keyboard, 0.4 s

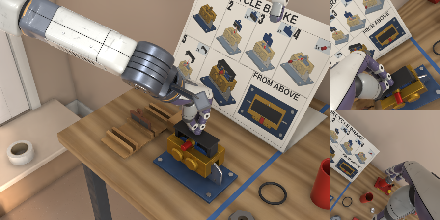R 175 234 502, 0 100 0, 68 0 74, 96, tips 15 -12 123, 21 106 124, 4 106 125, -13 107 122, -28 104 102. L 50 564 601, 1 100 0, -70 0 -71, 0, tips 14 -48 122, 22 -46 123, 6 -48 124, -10 -43 56, -22 -41 51. Camera 1554, -1 65 76, 100 2 0

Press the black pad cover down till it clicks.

L> d1 r6 s2
